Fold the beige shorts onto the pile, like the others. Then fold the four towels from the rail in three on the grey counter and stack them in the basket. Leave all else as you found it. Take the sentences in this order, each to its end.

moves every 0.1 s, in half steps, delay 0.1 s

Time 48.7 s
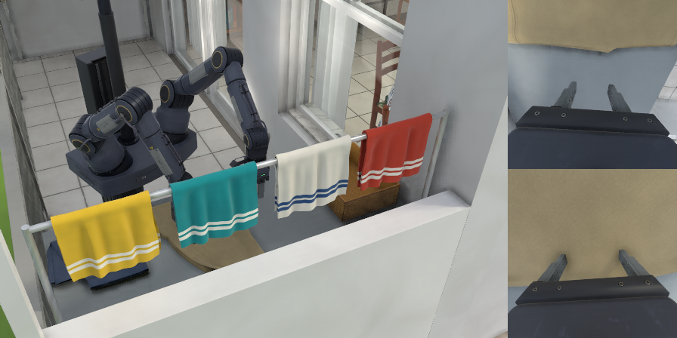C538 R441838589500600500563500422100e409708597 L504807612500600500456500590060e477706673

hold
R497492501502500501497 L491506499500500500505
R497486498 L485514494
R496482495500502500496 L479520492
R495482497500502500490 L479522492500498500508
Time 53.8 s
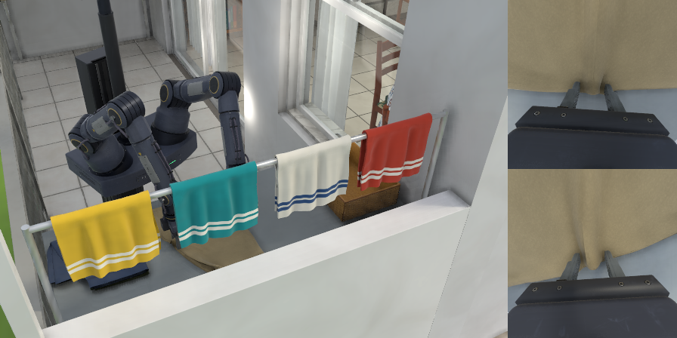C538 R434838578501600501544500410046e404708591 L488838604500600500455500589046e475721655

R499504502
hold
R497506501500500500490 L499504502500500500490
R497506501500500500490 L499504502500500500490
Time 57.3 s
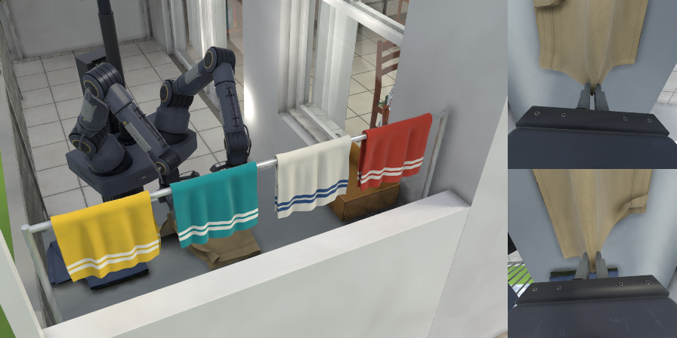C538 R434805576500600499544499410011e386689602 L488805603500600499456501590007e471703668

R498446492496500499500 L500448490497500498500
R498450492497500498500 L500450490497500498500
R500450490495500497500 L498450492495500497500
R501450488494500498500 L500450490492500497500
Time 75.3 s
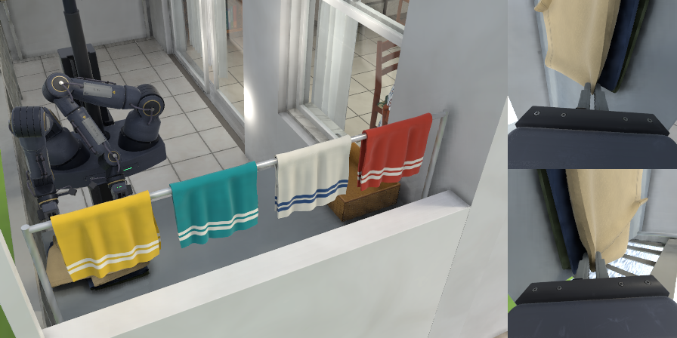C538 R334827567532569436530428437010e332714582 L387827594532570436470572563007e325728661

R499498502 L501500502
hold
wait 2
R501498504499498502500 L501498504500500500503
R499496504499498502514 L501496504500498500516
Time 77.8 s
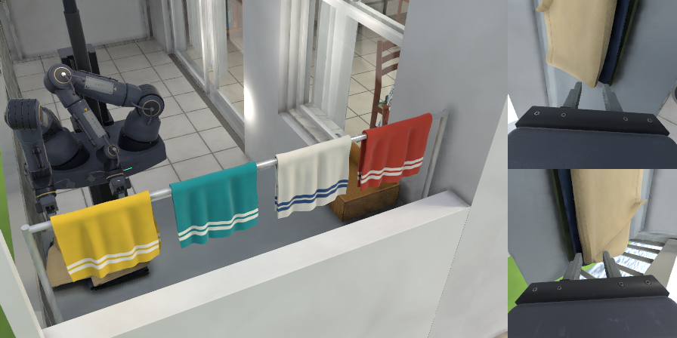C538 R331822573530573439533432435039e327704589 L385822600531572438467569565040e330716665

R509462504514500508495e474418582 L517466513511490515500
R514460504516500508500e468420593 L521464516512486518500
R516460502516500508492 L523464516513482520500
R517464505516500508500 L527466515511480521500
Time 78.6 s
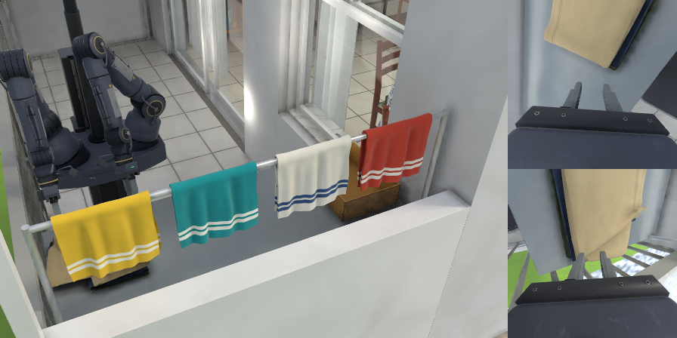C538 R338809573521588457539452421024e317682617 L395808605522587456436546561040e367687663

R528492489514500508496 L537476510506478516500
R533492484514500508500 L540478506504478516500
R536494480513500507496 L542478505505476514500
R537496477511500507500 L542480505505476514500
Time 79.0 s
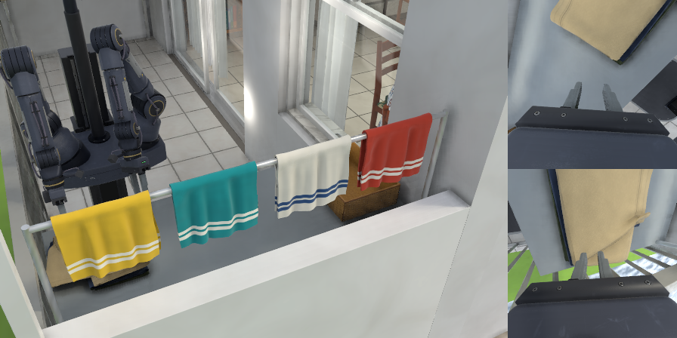C538 R343808570517593466542463417020e320682618 L402804606518591462423537553040e379682664

R539496471513500505496 L543480503505476514500
R541496469513500505500 L545484501505476512500
R542496467511500505500 L546484498503476511500
R544496466509500504500 L546486498503476511500
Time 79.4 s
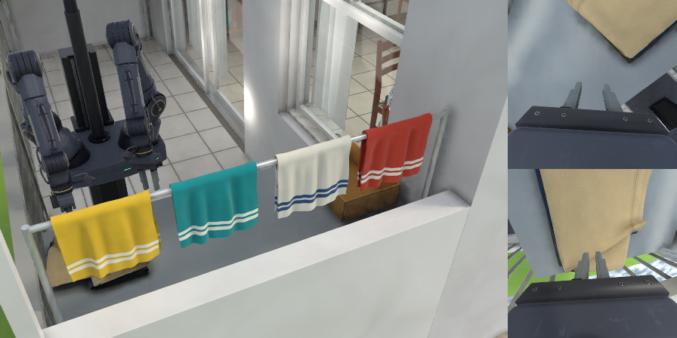C538 R352807564512596475543473414012e325684615 L412800607515594469412527539040e390680667

R544496464507500504496 L546488498501476511500
R544498464507500504500 L546490498502476509500e522502493
R543498464507500504500 L544492497502478507500e517504490
R540498465508500502500 L542494497502480507500e518504488
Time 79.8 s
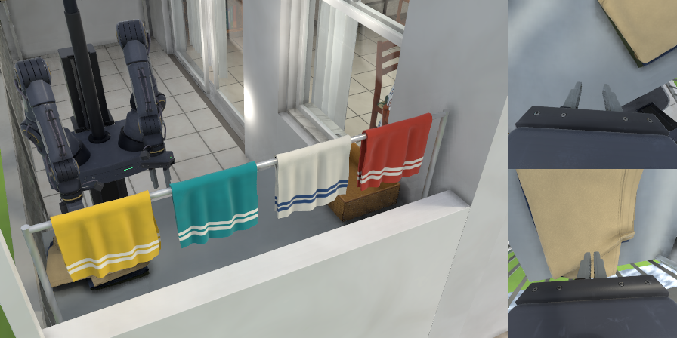C538 R363807555508598483544481412006e334690608 L423798606512596474404518520040e399680666

R538498466506500502495 L540496496500480506500
R536498466503500503500 L538498496500480506500
R529500477503500503500 L528498497501486504500
R513500489 L515498500
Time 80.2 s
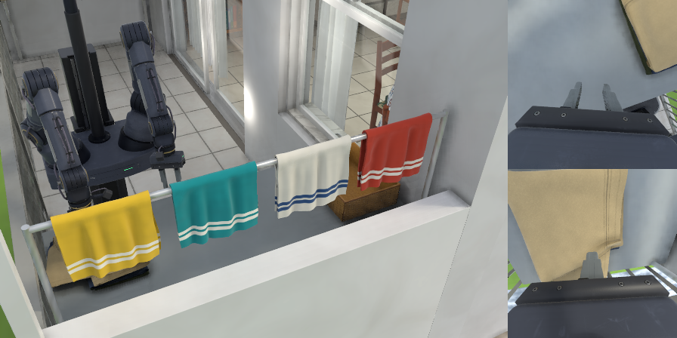C538 R371807547506599487545486412000e339696604 L432797604511597476401513506040e402681664

L501498502500498500500
hold
R499498502
hold
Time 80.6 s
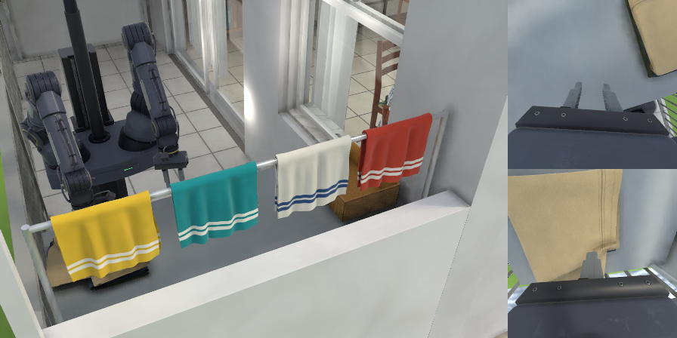C538 R372807547505599488544487411000e339696604 L433797604511597477401512505040e402681664

hold
R498500499 L498500501
hold
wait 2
R505500495502500501500
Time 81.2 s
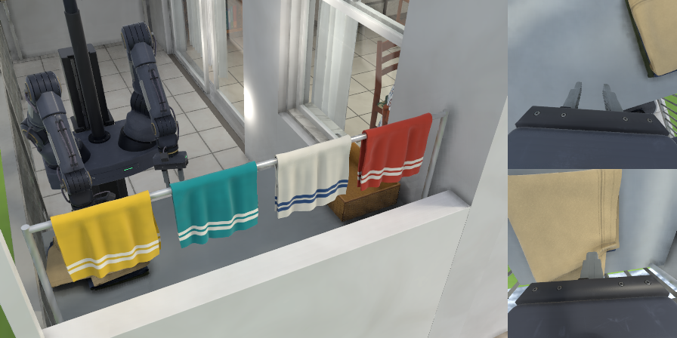C538 R372807546505599488544487411000e340696603 L433797604511597477401513505040e402681663

R513504491506500502500
R516508486508500502500
R516510486506500502500
R516510486505500503500
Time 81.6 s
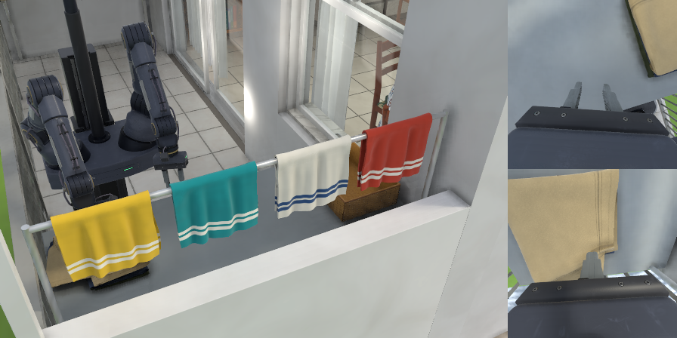C538 R375809543504600492544491411000e342700600 L433797604511597477401513505040e402681663

R516512486507500504500 L498498501
R514514485508500502500
R514516485506500502500
R514518487504500501500
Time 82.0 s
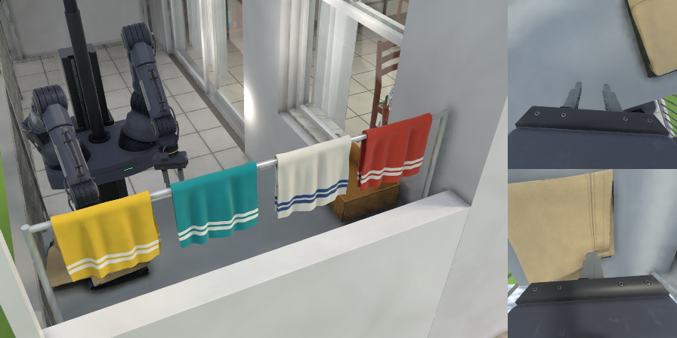C538 R379812540502600497545497411000e346707595 L432797604511597477401513505040e402681663

R511520488504500501500
R509520490504500501500
R507522489
R504526491
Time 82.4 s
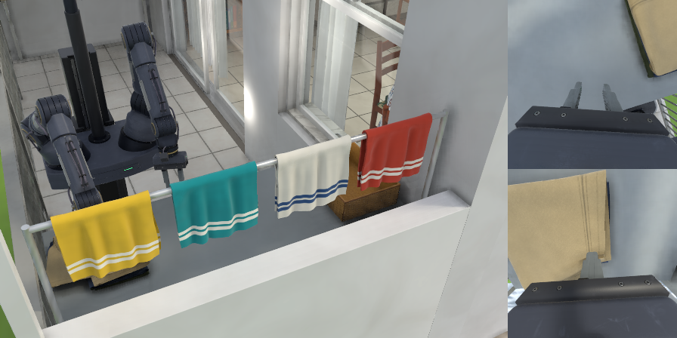C538 R381817537501600500545500411000e348713592 L432797604511597477401513505040e402681664

R502528492
R501530496
R499530496
R493520496
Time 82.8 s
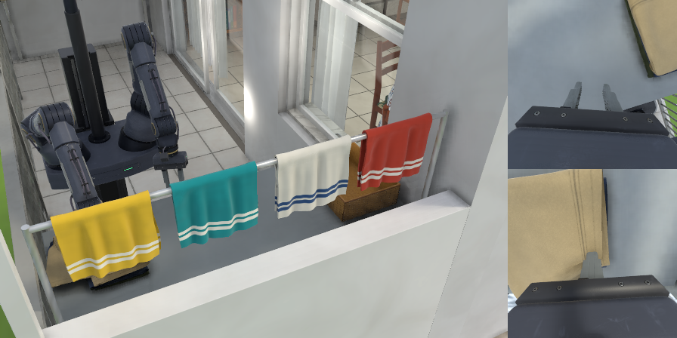C538 R382822536501600500545500411000e349716590 L432797604511597477401513505040e402681664

R487510495
R477504492
R472502489
R476504490
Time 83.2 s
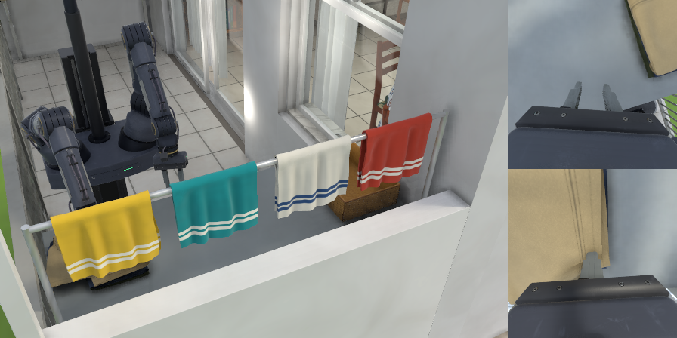C538 R378826533501600500545500410000e348718587 L432797604511597477401513505040e402681664

R483508494
R486512496
R490514497
R494510498
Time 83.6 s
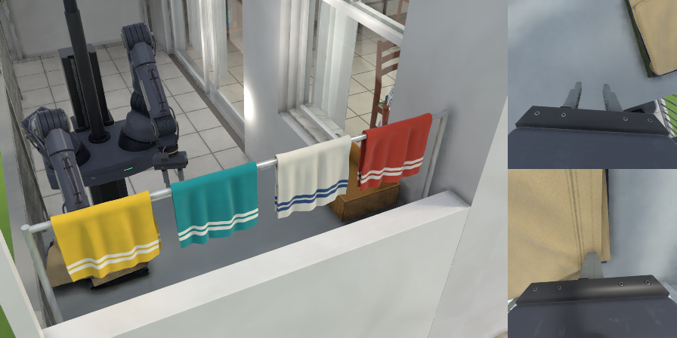C538 R375828532501600500545500410000e347720586 L432797604511597477401513505040e402681664

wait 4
R499500502
R499502502
hold
hold
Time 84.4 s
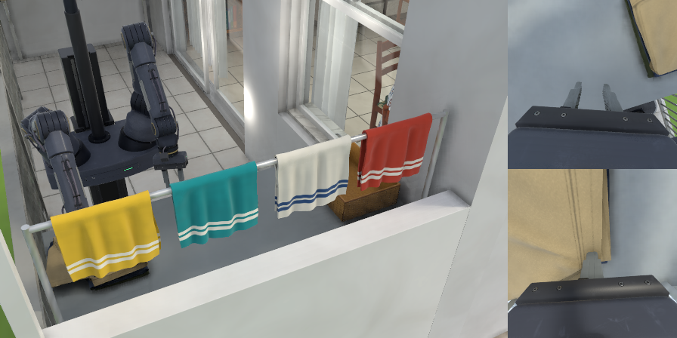C538 R375829532501600500545500411000e347720586 L432797604511597477401513505040e402681663

hold
hold
R498502501
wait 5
R498484501499500502500
R498468501
R499458502
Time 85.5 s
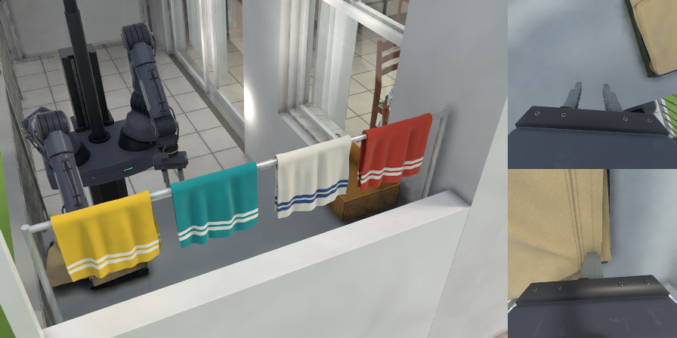C538 R375827531500600500545500410000e346718586 L432797604511597477401513505040e402681663

R499456502499500502514
R499458502499500502506
R499462502499500502508
R500462506498496501500
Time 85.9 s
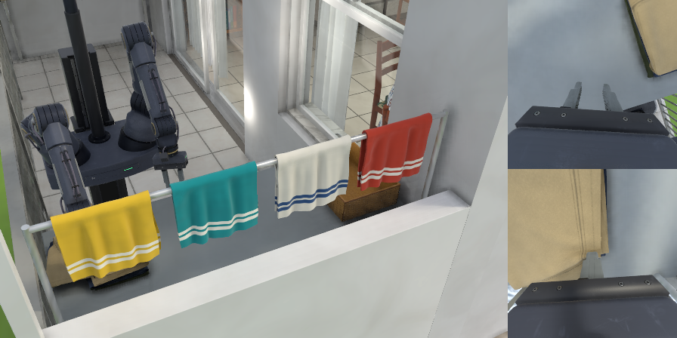C538 R375818532499600500545500411012e345714589 L432797604511597477401513505040e402681664

R504462509498492501496
R505462514498488501500
R508462517498484499504
R510464519496482499500
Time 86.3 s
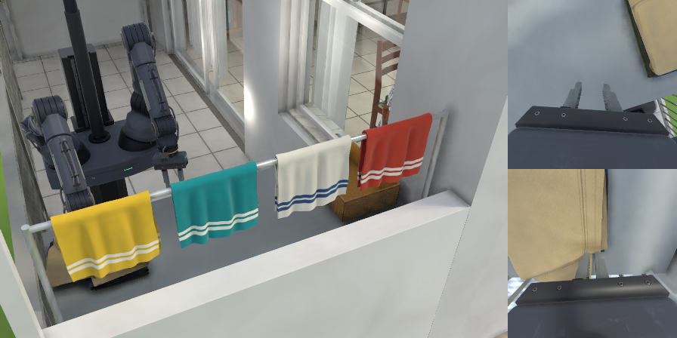C538 R376810534498600498551499414014e344708593 L432797604511597477401513505040e402681664

R512466524494478500504
R515468529494474500500
R517468531494472500504
R516472533494470498500
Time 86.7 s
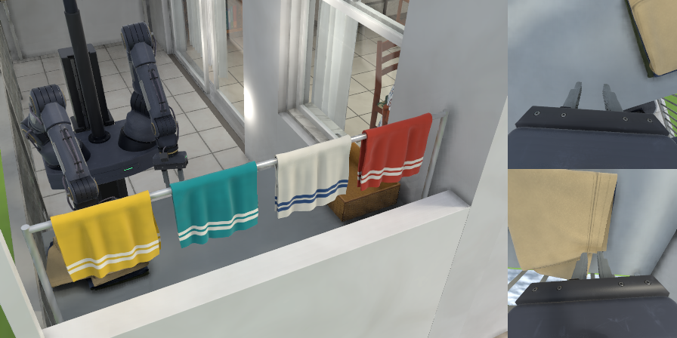C538 R379803539499600494565495424022e343701599 L432797604511597477401513505040e402681663

R518478534494468498503
R520482534494466500500
R520484536494466500503
R520486536492466498500
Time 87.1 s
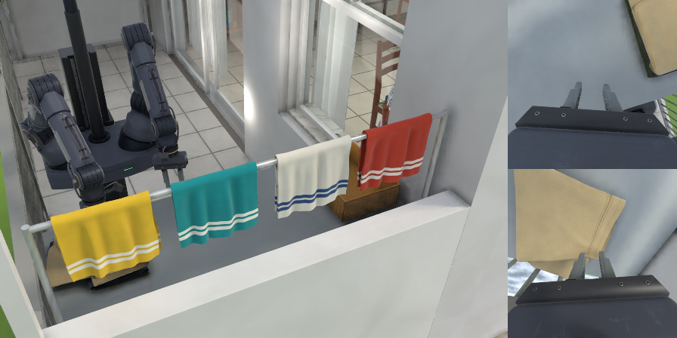C538 R383799546502599489582492443028e341696604 L432797604511597477401513505040e402681663

R518490536494466498500
R518494534494468498500
R516496527494474498500
R510498519496484499500
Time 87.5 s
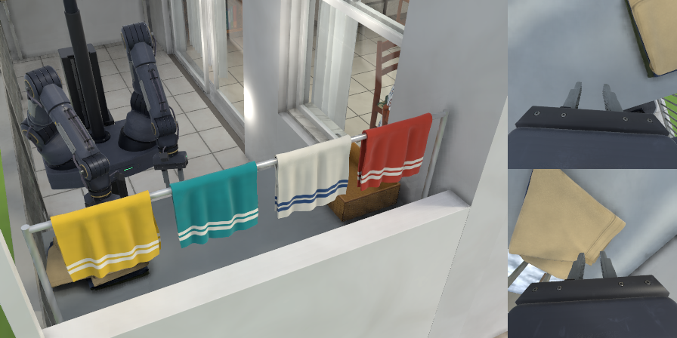C538 R387797553506599485593489464028e339693608 L432797604511597477401513505040e402681663

R502498509500494500505
hold
hold
hold
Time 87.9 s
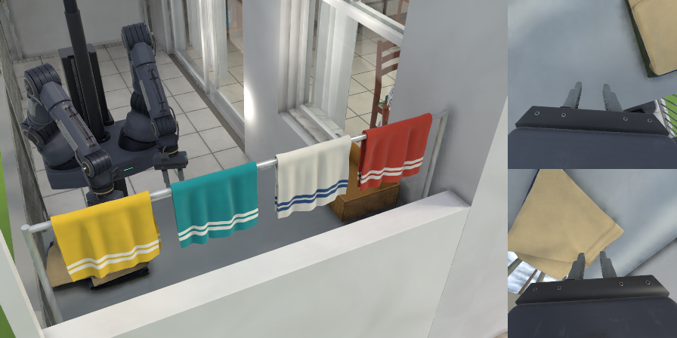C538 R388797554507599485594488469028e338693608 L432797604511597477401513505040e402681663

R499500502500500500497
hold
hold
R498498501498502499507
hold
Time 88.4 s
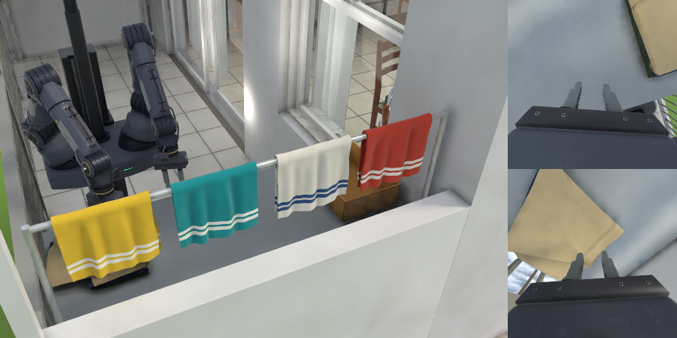C538 R388797554507599485594488469030e338693608 L432797604511597477401513505040e402681663

R499498502500500500500
hold
hold
R497500489501506498503
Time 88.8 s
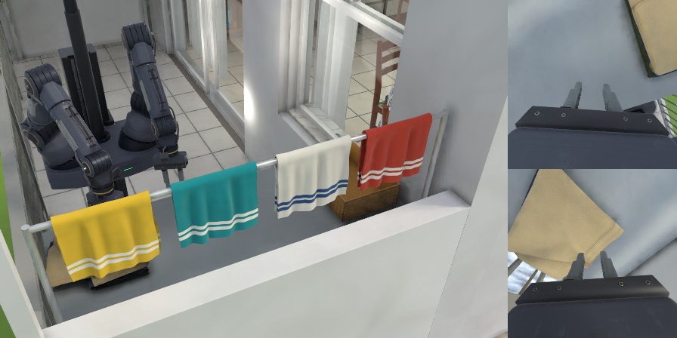C538 R388797554507599484594488469030e339693608 L432797604511597477401513505040e402681663

R494500476499514498507
R492500469499518496500
R492498467500518494505
R491500464500520494500
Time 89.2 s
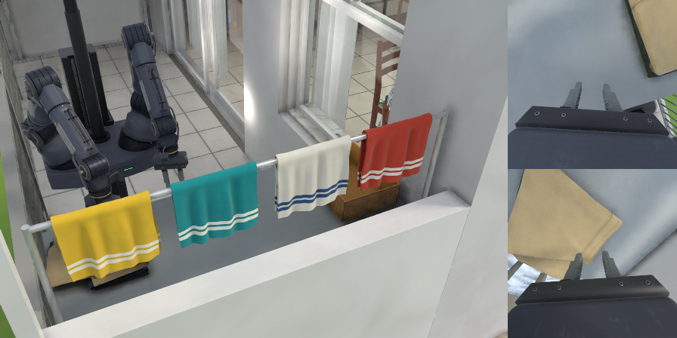C538 R387798548508598483590485458042e339694605 L432797604511597477401513505040e402681663

R491502464499522496504
R491504463499524496500
R491504463500524494506
R491504463500524494500
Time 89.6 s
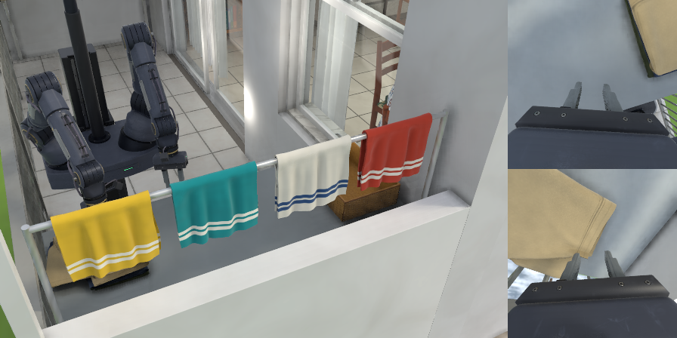C538 R385799539509598482580482443052e340697602 L432797604511597477401513505040e402681663

R489506462500524494505
R489508462500526494500
R489508462500528494506
R489510464500528492500
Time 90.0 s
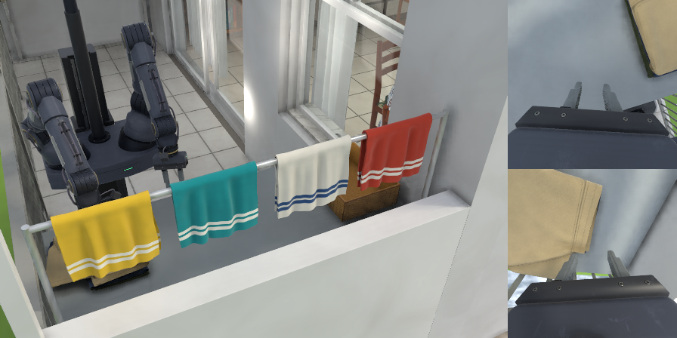C538 R383800531510598480567479428063e341701598 L432797604511597477401513505040e402681663

R489510464500528492506
R488510466502528494500
R490512468502528494505
R490514468502528494500
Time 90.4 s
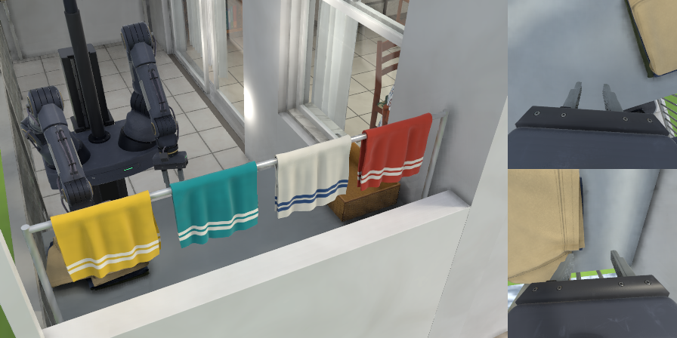C538 R381803524510597479551477417074e342704595 L432797604511597477401513505040e402681664

R489516470502528494506
R490514475502528492500
R488514476502528492500
R487518478502528494500
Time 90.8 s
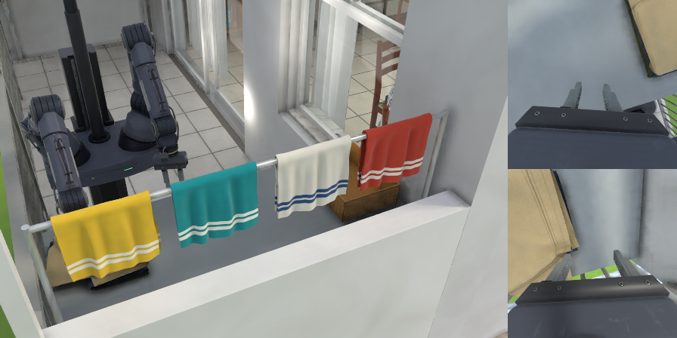C538 R378807516511597479528477407080e343710591 L432797604511597477401513505040e402681664

R489524480502526494504
R489530480502526494500
R490536481502526494500
R491538485502524494500
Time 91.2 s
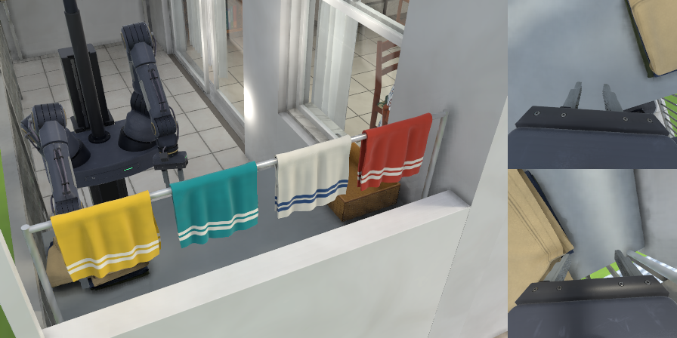C538 R376813512510597479508478403084e345716587 L432797604511597477401513505040e402681664

R491542485502524494503
R491542487502522494500
R490542489502522494500
R492540490501522496500
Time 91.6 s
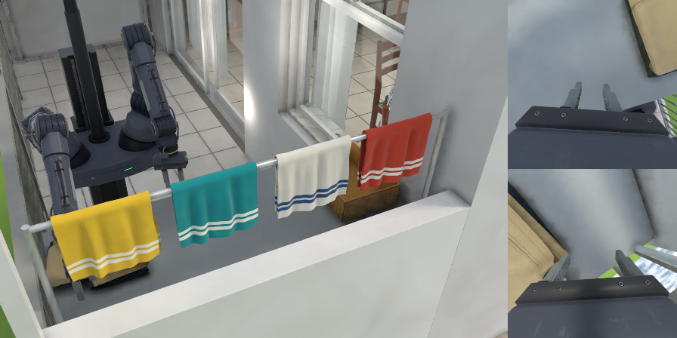C538 R375823509511597478490479403087e346723583 L432797604511597477401513505040e402681664

R494540492501520496503
R493538494501518496500
R493530496501514496500
R496518499501508498500
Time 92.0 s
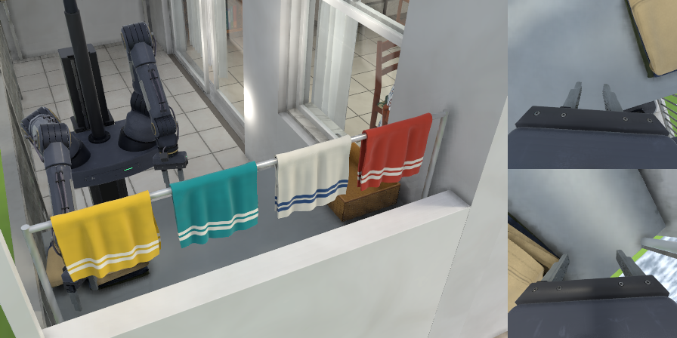C538 R374831507510597478478481404090e347728581 L432797604511597477401513505040e402681664

hold
hold
hold
hold
R498496499501496504503
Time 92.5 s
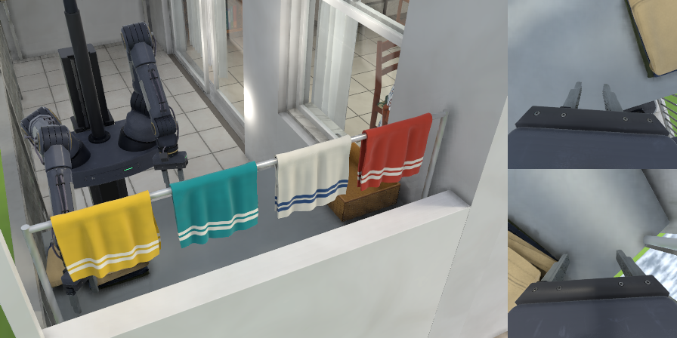C538 R373832507510597478475481405090e347730581 L432797604511597477401513505040e402681664

R496496499500492508494
R494496498499488512500
R494496500498486514491
R494494498498486516500
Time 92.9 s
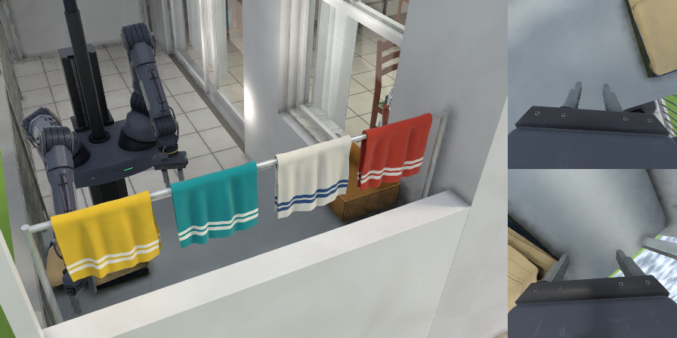C538 R372832506504598478485479403088e349731581 L432797604511597477401513505040e402681664

R494494498499484518489
R492494498499482518500
R492494498499482518495
R491492496499482518500
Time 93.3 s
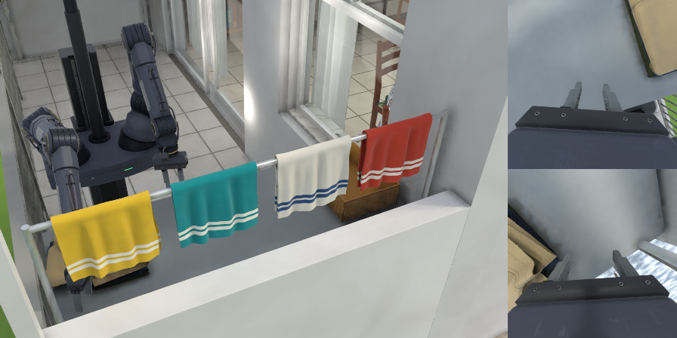C538 R371831505494597478500478403072e353734583 L432797604511597477401513505040e402681664

R490494497499482518496
R492494498499482520500
R493492496499482520496
R493492496499482520500
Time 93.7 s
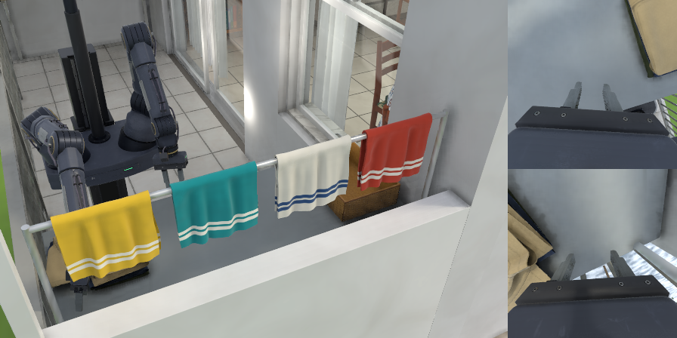C538 R369830504483595476517478404064e356737584 L432797604511597477401513505040e402681664

R492494498499482520496
R492494498499482518500
R492494498499484518496
R493492496497484518500
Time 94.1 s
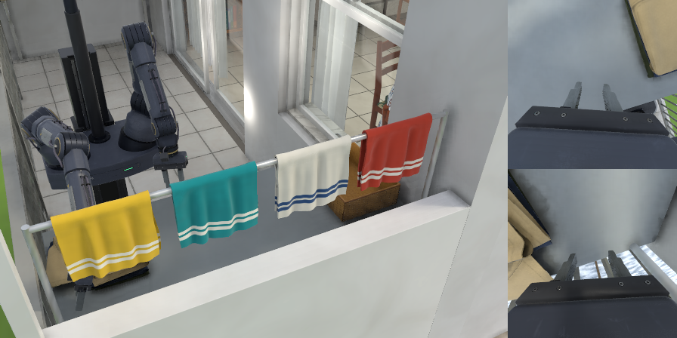C538 R368829503472592472532482407056e359739585 L432797604511597477401513505040e402681664

R493492496498484516497
R492494498500484516500
R494494498500486515497
R494494498498488514500
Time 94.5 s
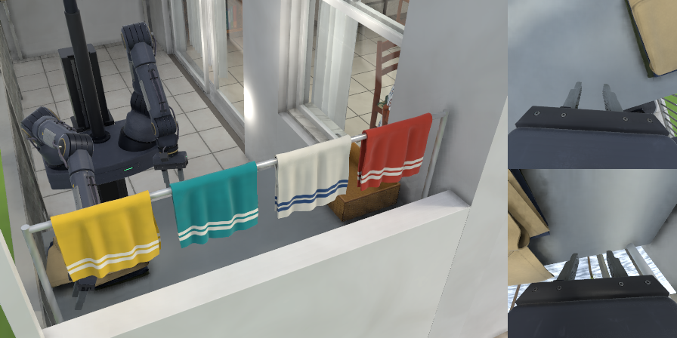C538 R367828502465588468545486412050e361741587 L432797604511597477401513505040e402681664

R495494497499490512500
R498496499500494506500
R498498501
hold
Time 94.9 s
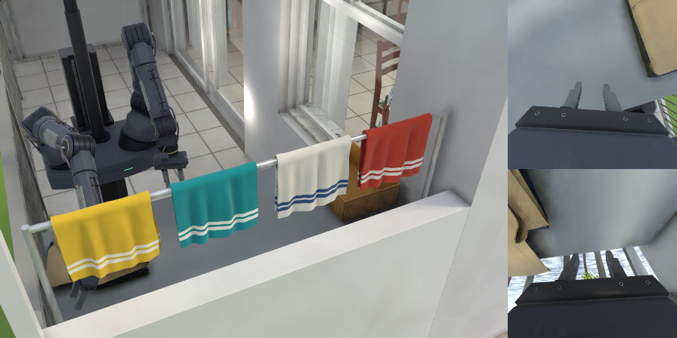C538 R366827502462586466550488414050e362742587 L432797604511597477401513505040e402681664

hold
hold
R498498506 B501500500
R496498509 B504500500
R492498514 B507500500
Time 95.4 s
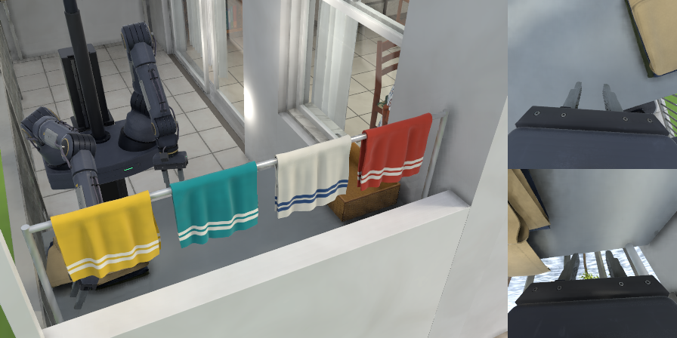C538 R366827502462586466550488414050e362741587 L433797604511597477401513505040e402681663

R491500518 B510500499
R492498523 B512500499
R489498526 B513500500
R487500528 B514500500
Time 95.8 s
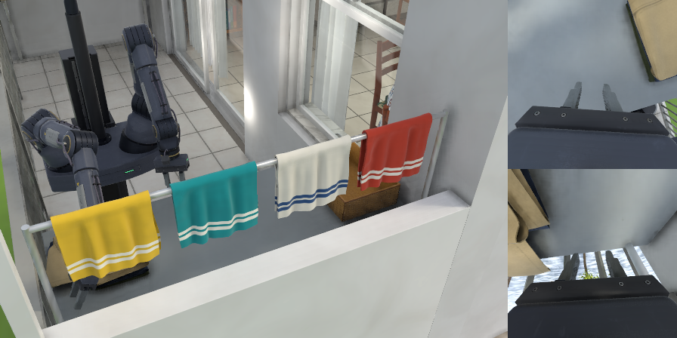C538 R366827502462586466550488414050e365738586 L434797600511597477401513505040e404681660

R487498528 B514500499
R487496526 B514500499
R487498528 B514500500
R490498524500498500500 B513500500
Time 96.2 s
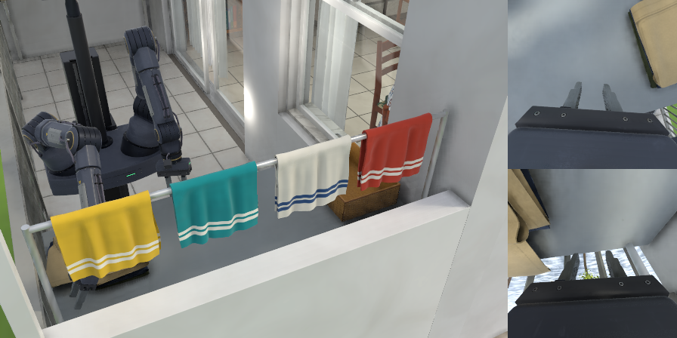C538 R366827502462586466550488414050e370731584 L437797593511597477401513505040e407681653

R491498520 B511500500
R492498516 B509500500
R495498513 B506500500
R496498507 B503500499
